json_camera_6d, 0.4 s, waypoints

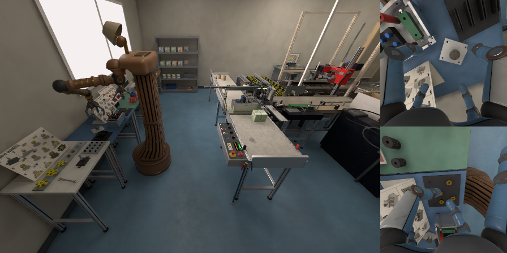R -1035 -437 2177, 0 82 58, 66 43 -61, 26, tips 0 -23 179, 146 0 158, 0 22 178, -146 0 158. L -1160 -148 1748, 0 82 57, 30 55 -78, 146, tips 0 87 179, 79 0 179, 0 -78 179, -80 0 179. Base. Camera 1101, 0 -82 -58
{"right": {"position": [-1.035, -0.437, 2.177], "rotation": [0.748, -0.382, 0.543, 0.664, 0.431, -0.611], "gripper": 0.026, "thumb": [0.000, -0.023, 0.179], "index": [0.146, 0.000, 0.158], "middle": [0.000, 0.022, 0.178], "ring": [-0.146, 0.000, 0.158]}, "left": {"position": [-1.160, -0.148, 1.748], "rotation": [0.954, -0.168, 0.246, 0.298, 0.548, -0.781], "gripper": 0.146, "thumb": [0.000, 0.087, 0.179], "index": [0.079, 0.000, 0.179], "middle": [0.000, -0.078, 0.179], "ring": [-0.080, 0.000, 0.179]}, "base": [0.000, 0.000, 0.000]}

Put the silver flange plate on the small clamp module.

{"right": {"position": [-1.035, -0.437, 2.177], "rotation": [0.748, -0.382, 0.543, 0.664, 0.431, -0.611], "gripper": 0.026, "thumb": [0.000, -0.023, 0.179], "index": [0.145, 0.000, 0.158], "middle": [0.000, 0.022, 0.178], "ring": [-0.145, 0.000, 0.158]}, "left": {"position": [-1.180, -0.107, 1.749], "rotation": [0.957, -0.162, 0.240, 0.290, 0.550, -0.784], "gripper": 0.114, "thumb": [0.000, 0.072, 0.179], "index": [0.060, 0.000, 0.179], "middle": [0.000, -0.059, 0.179], "ring": [-0.061, 0.000, 0.179]}, "base": [0.000, 0.000, 0.000]}
